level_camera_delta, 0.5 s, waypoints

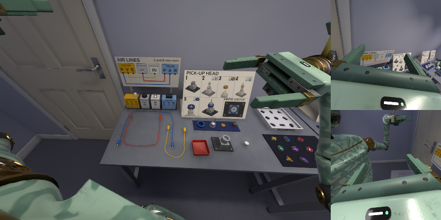R 158 119 201, -99 7 -8, -8 -11 99, 110. L -308 17 355, 56 7 82, 83 -9 -56, 110. Base. Camera 571, 0 71 70, 100 0 0

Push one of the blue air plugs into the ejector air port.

R500500500 L509609500511552527500 B500500500
